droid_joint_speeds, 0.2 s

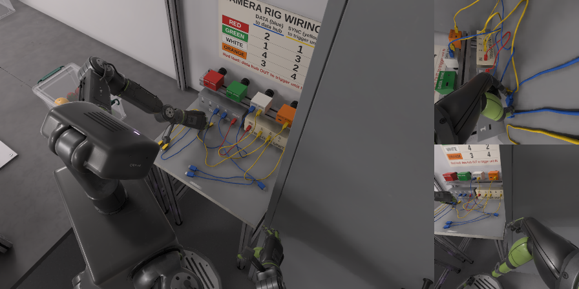R joints 56 81 -93 137 -144 20 -100, 311 -144 136, -14 61 -78, 98 22 0, 96, tips 15 -12 123, 21 106 124, 4 106 125, -13 107 122, -28 104 102. L joints 79 75 -130 99 144 19 -105, 456 433 13, 46 41 -79, -67 74 0, 12, tips 14 -27 124, 15 -65 125, 7 -43 74, -10 -40 66, -21 -39 60. Torso joints 472. Base. Camera 61 -356 1085, 30 50 -81, 85 -53 -1

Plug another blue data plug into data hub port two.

[0.00, 0.00, 0.00, 0.00, 0.00, 0.00, 0.00, 0.00, 0.000, 0.000, 0.000, 0.000, 0.000, 0.000, 0.000, 0.000, 0.000, 0.000, 0.000, 0.000, 0.000, 0.000, 0.000, 0.00, 0.00, 0.00, 0.00, 0.00, 0.00, 0.00, 0.94, -0.001, -0.019, 0.000, 0.000, 0.010, -0.001, 0.000, 0.000, 0.000, 0.000, 0.000, 0.000, 0.000, 0.000, 0.000, 0.000, 0.000, 0.000, 0.00]
